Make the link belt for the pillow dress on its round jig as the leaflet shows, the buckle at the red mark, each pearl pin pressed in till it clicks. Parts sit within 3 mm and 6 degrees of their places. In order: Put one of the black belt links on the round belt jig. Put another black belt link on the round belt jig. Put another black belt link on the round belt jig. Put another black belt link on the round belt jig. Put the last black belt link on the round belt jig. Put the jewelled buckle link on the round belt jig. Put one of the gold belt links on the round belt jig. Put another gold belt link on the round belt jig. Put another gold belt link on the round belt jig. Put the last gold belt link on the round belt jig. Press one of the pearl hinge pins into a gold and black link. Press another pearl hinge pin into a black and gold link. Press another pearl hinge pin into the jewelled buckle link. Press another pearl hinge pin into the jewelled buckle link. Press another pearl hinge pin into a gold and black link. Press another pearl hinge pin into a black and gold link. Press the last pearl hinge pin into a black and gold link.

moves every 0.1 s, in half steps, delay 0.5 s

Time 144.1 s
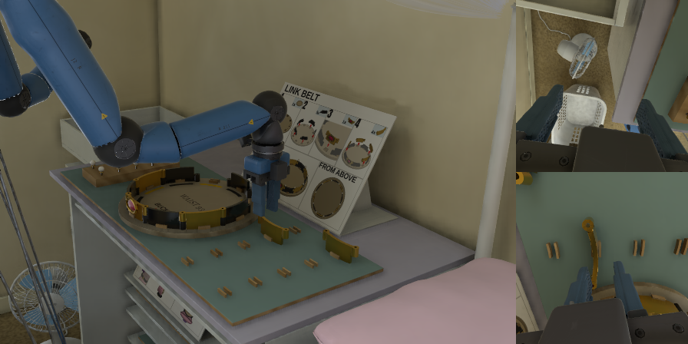C521 R504648577500600500425500433030e432598542 L369638713500600500557500418094e345602641

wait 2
R499508498
R499516498
R500522500
R501524502
R500526500
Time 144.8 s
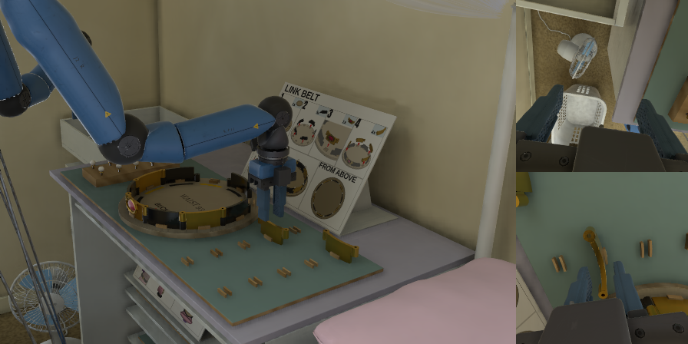C521 R506651576500600500418500443030e434597543 L369638713500600500557500418094e345602641

R500522500
R499518498
R499512498
R499508498
R500502500
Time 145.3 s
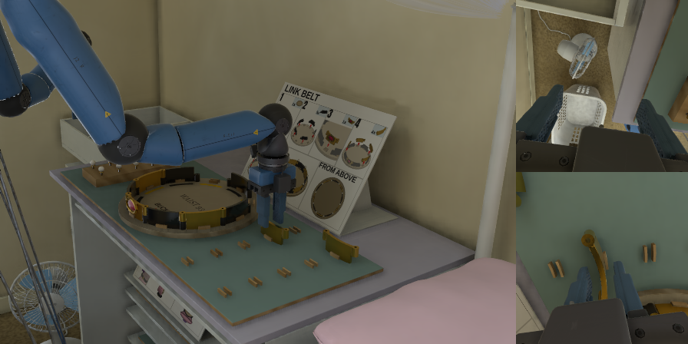C521 R506655576500600500418500443030e434597543 L369638713500600500557500418094e345602641

hold
R500498500500502500470
hold
hold
hold
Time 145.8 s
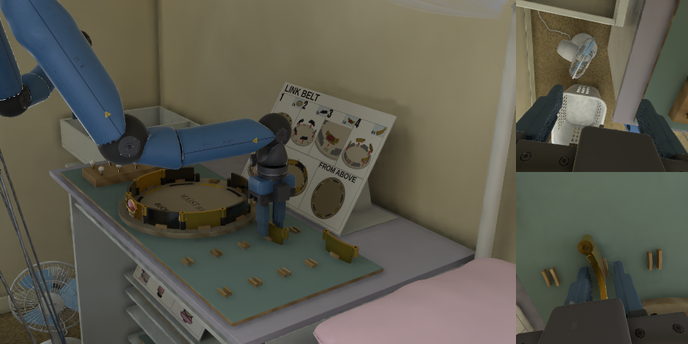C521 R506660576500600500418500443030e434597543 L369638713500600500557500418094e345602641

hold
hold
hold
hold
R497490500
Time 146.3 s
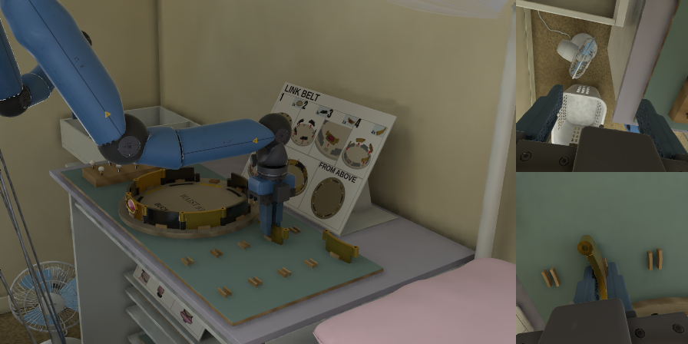C521 R506660576500600500417500444009e434597543 L369638713500600500557500418094e345602641

R497480500
R499468498
R499460498
R500456500
R500458500500498500500
R501466502500494500500
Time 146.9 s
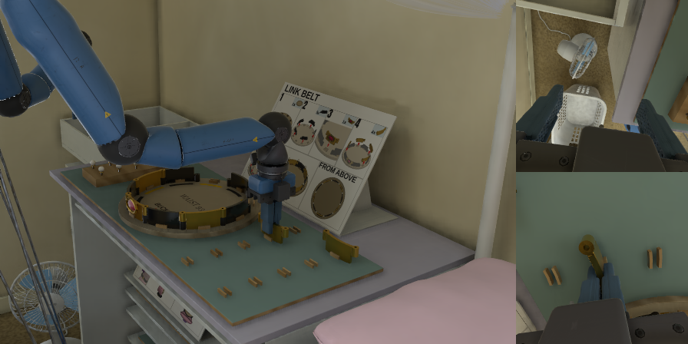C521 R506659576500600500417500444007e434597543 L369638713500600500557500418094e345602641

R500476503500490500500
R500480506500482500500
R498482507500474500500
R496490511500468500500
R496496514500464500500
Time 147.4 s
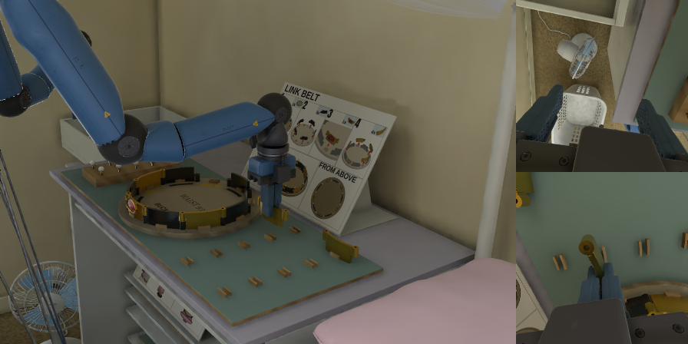C521 R506648576500600500418500443007e434597543 L369638713500600500557500418094e345602641

R495498515500462500500
R496500517500462500500
R496500520500462500500
R494498524500462500500
R492498525500462500500
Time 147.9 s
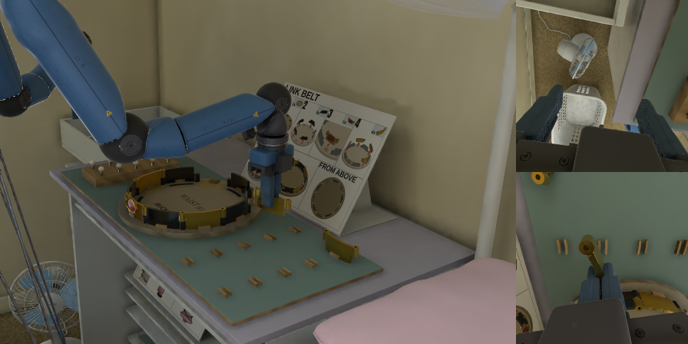C521 R505644578500600500433500426007e435596543 L369638713500600500557500418094e345602641

R494498524500462500500
R492500525500462500500
R492500525500462500500
R492500525501462502500
R492500525501462502500
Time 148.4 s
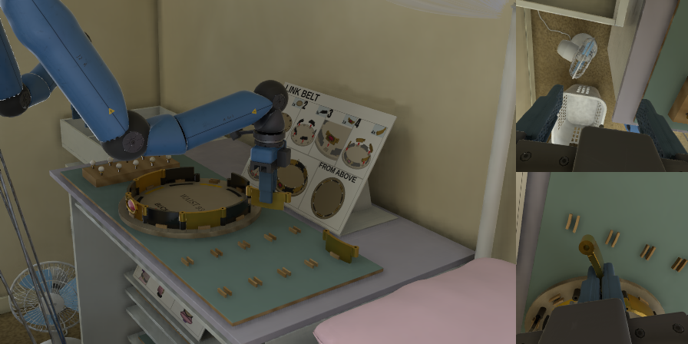C521 R504644584500600500465500406007e435596546 L369638713500600500557500418094e345602641

R494498524502462499500
R494498526502462499500
R494498526500464500500
R494498526500464500500
R492500525500462500500
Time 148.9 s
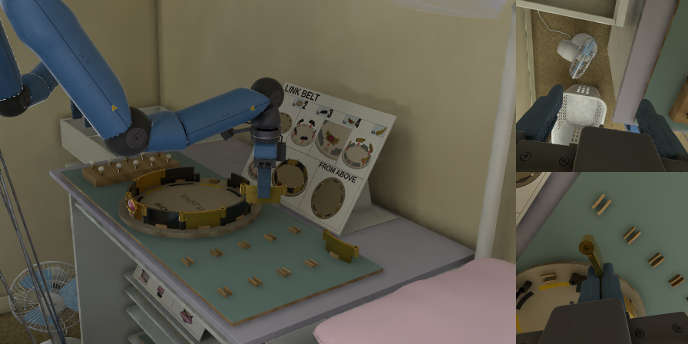C521 R502644591499600500501500400007e435595549 L369638713500600500557500418094e345602641

R492500525500462500500
R492500525500462500500
R492498525500462500500
R492498525500462500500
R494500524500462500500
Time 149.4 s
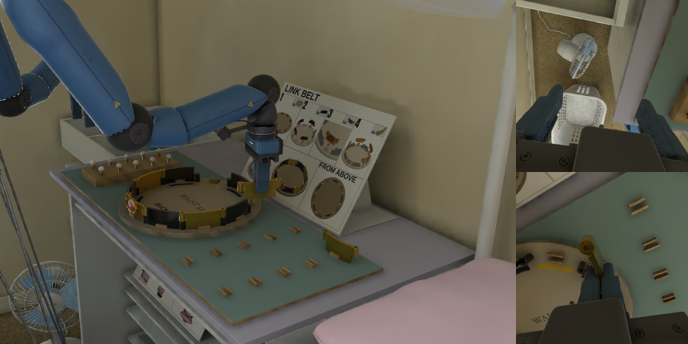C521 R500644598500600500536500407007e435593552 L369638713500600500557500418094e345602641

R492500525500462500500
R492498525500464500500
R492498525500464500500
R492498525502462499500
R494498521502462499500
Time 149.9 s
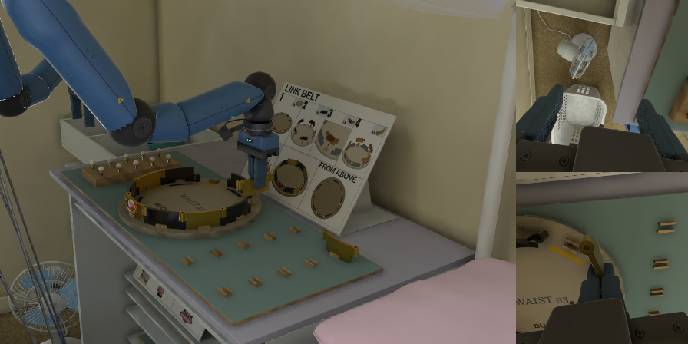C521 R498644605500600500568500426007e436592556 L369638713500600500557500418094e345602641

R494500518500462500500
R496500517500462500500
R497500515500462500500
R496502511500466500500
R496504508500470500500
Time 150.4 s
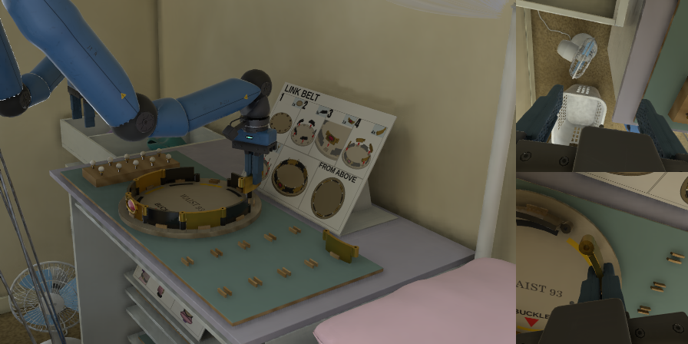C521 R496644611500600500589500455007e436590559 L369638713500600500557500418094e345602641

R498504504500478500500
R500504503500488500500
R498514501
R500522500500498500500
R502520499
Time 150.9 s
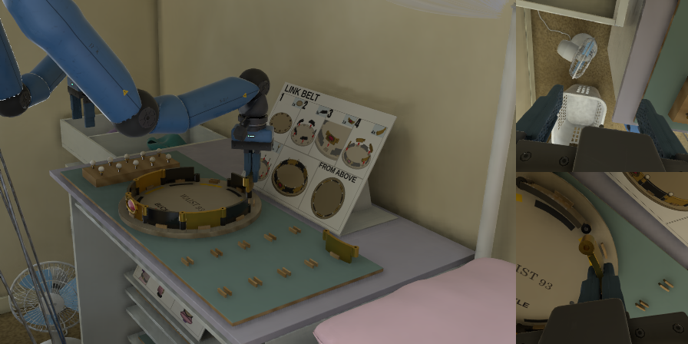C521 R496644615500600500599500489007e436589562 L369638713500600500557500418094e345602641

R502514499
R500508500
hold
hold
hold
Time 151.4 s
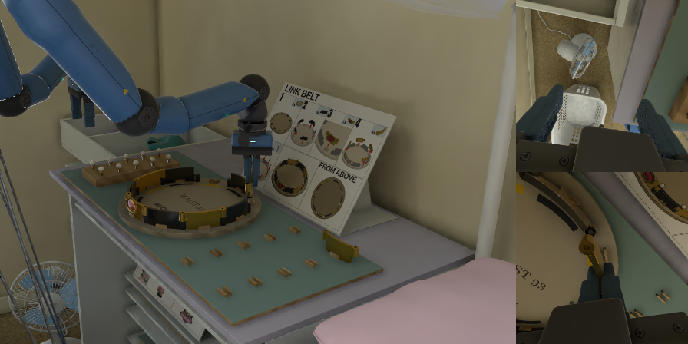C521 R496648616500600500600500498007e436588562 L369638713500600500557500418094e345602641

R497500500
hold
R498504501
R500506500
R500506500
R500506500
R500506500
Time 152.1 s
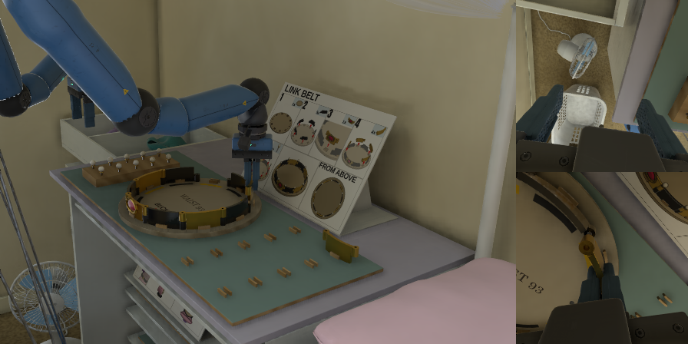C521 R495650616500600500600500497007e436589562 L369638713500600500557500418094e345602641

R500508500
R499508498
R499506498
R500504500
R500502500
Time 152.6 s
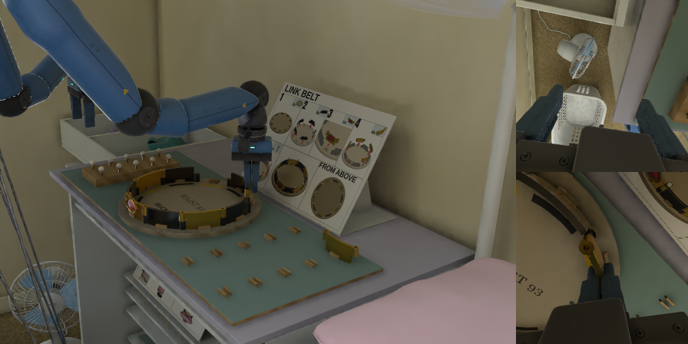C521 R495652616500600500600500497007e436588562 L369638713500600500557500418094e345602641

hold
R500500500
hold
hold
hold
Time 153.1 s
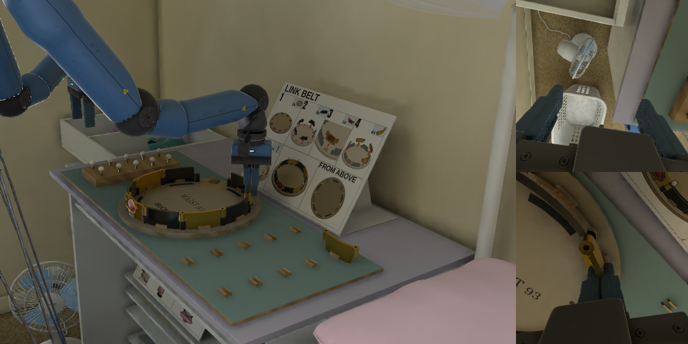C521 R495654616500600500600500497007e436588562 L369638713500600500557500418094e345602641

R500500500
R502502499
R502504499
hold
R500502500
R500502500
R500502500
R500502500
R500504500
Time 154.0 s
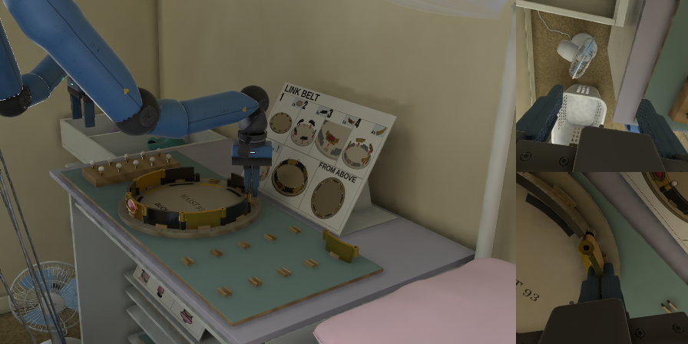C521 R496655616500600500600500497007e437588562 L369638713500600500557500418094e345602641

R500504500
R500502500
R500502500
R500504500
hold
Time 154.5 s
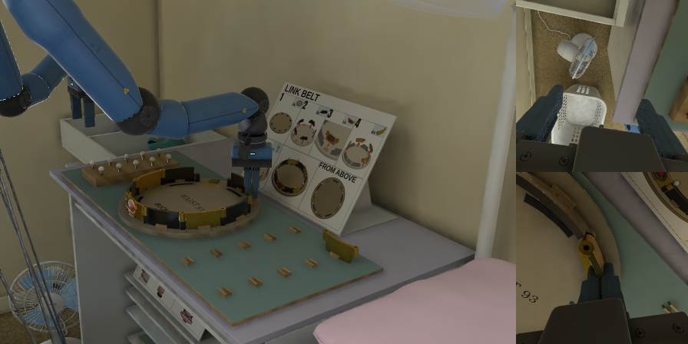C521 R496655616500600500600500497007e437588562 L369638713500600500557500418094e345602641

R500504500
hold
hold
R500502500
hold
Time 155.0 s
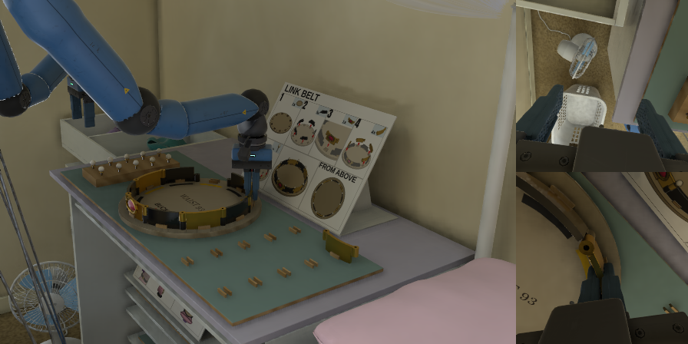C521 R496656616500600500600500497007e437588563 L369638713500600500557500418094e345602641

hold
hold
R500504500
hold
R500502500
hold
hold
R500504500
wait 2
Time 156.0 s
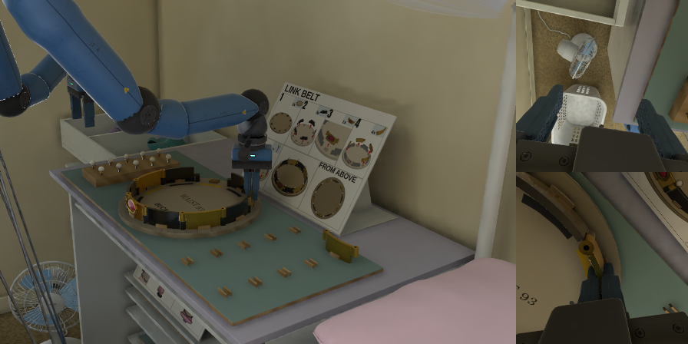C521 R496656616500600500600500497007e437588563 L369638713500600500557500418094e345602641

hold
R500500500
hold
hold
hold
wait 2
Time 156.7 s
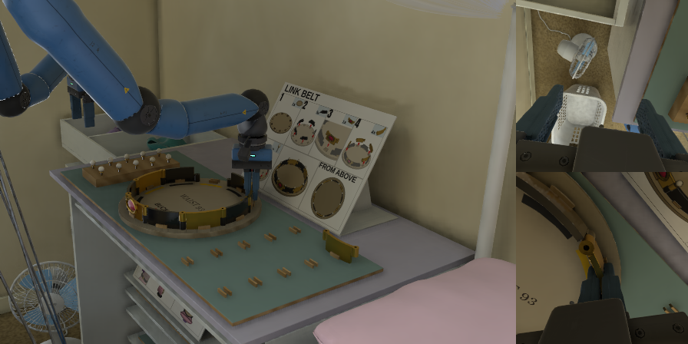C521 R496656616500600500600500497007e437588563 L369638713500600500557500418094e345602641

hold
hold
R500500500500500500523
hold
hold
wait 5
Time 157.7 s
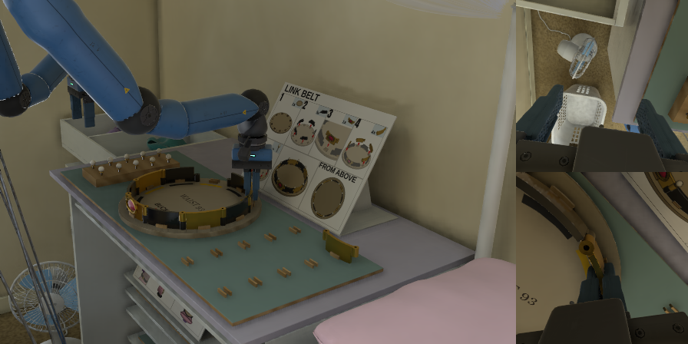C521 R496656616500600500600500497015e437588563 L369638713500600500557500418094e345602641

R500490500
R499480498
R499470498
R502462499
R506462492500496500500
R513468481500490500500
R526472465500484500500
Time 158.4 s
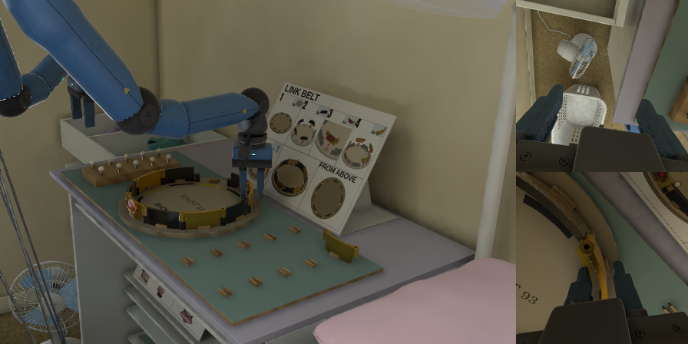C521 R496655616500600500600500497030e437588563 L369638713500600500557500418094e345602641

R537472450500482500500
R548484436498480501500
R557496425498480501500
R560500420500480500500
R560500420500480500500
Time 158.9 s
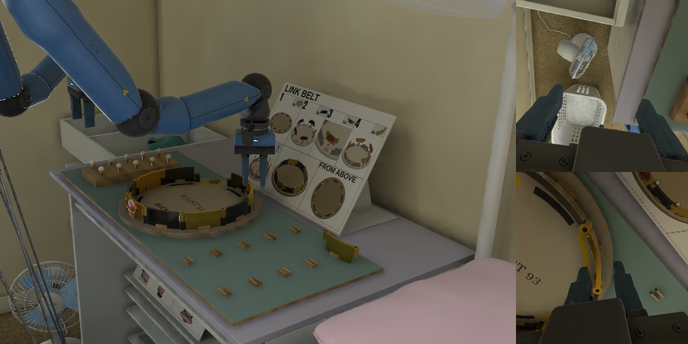C521 R498646613500600500600500503030e437589561 L369638714500600500557500418094e345602641

R560498420500480500500
R562498421500480500500
R560498420499480498500
R560498420499480498500
R560500423500480500500
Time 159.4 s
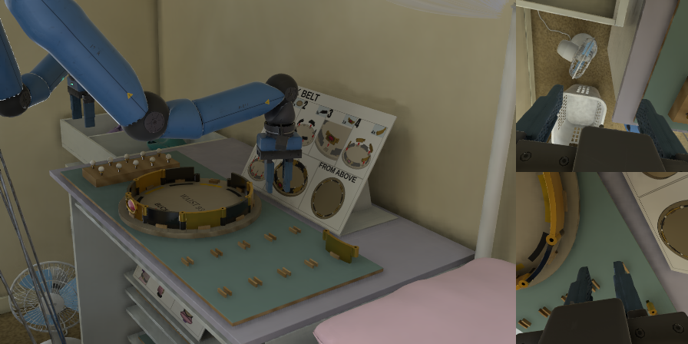C521 R512643594500600500598500522030e443588554 L369638713500600500557500418094e345602641

R559500424500480500500
R551498433499480498500
R543498445499482498500
R529498463502484499500
R517498477502488499500
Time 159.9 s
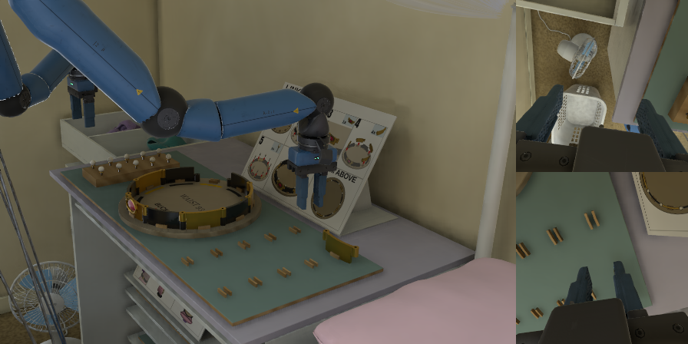C521 R529643572499600500592501540030e453584546 L369638713500600500557500418094e345602641

R507500489499494498500
hold
hold
R500498500
hold
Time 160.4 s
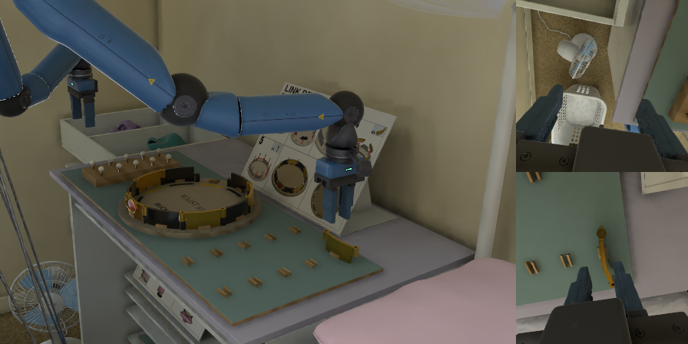C521 R541643557499600501583500555030e463576540 L369638713500600500557500418094e345602641

hold
R500504500 L500504500
R500518500e500516500 L500518500e500518500
R500530500e500534500 L500532500e500534500
R498534501e500540500 L500534500e500540500
R501526502e500530500 L500524500e500530500
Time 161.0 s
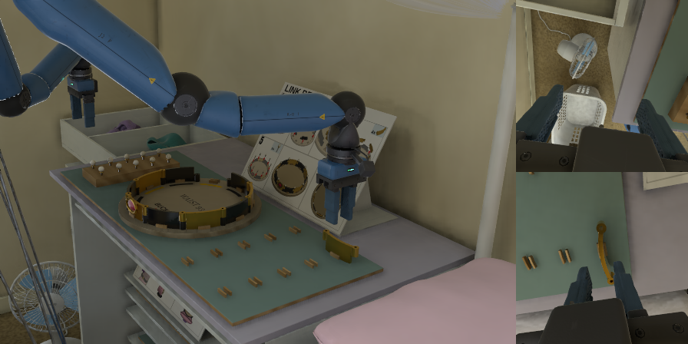C521 R541643556500600500582500557030e463576540 L369638713500600500557500418094e345602641

R500514500 L500512500
hold
hold
hold
hold
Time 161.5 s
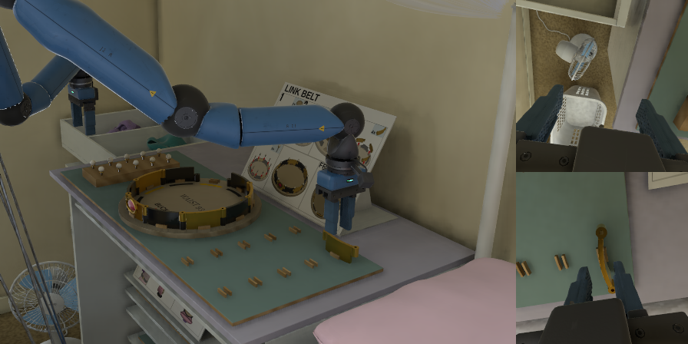C521 R541649556500600500582500557030e463581540 L369645714500600500557500418094e345608641

R500508500
R500516500
R502522499
R500526500
R500526500
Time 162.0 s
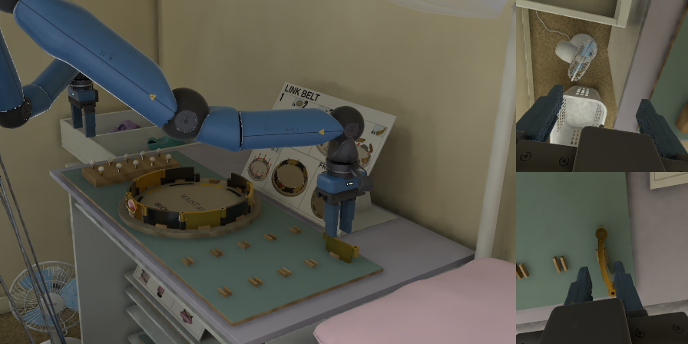C521 R541650556500600500582500557030e463583540 L369646714500600500557500418094e345609641

R500524500
R502518499
R500514500
hold
hold
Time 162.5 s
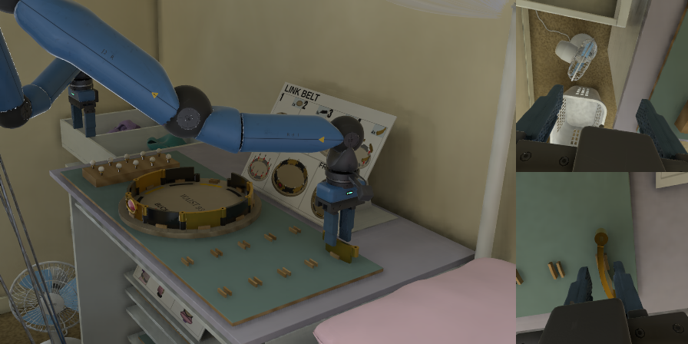C521 R541656556500600500582500557030e464582540 L369646714500600500557500418094e345610641

R500498500500500500470
hold
hold
hold
hold
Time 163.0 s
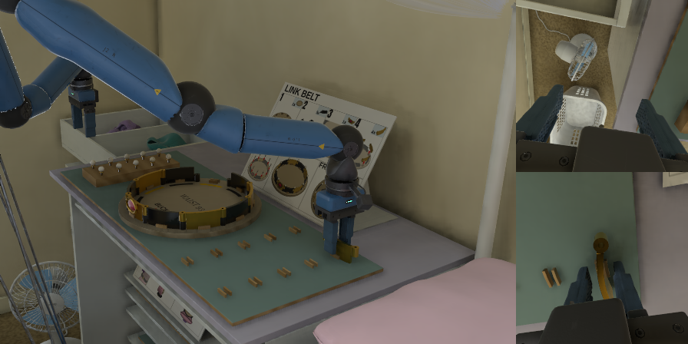C521 R542660556500600500582500557030e466580540 L370646714500600500557500418094e345610641

hold
hold
hold
R500490500
R500480500
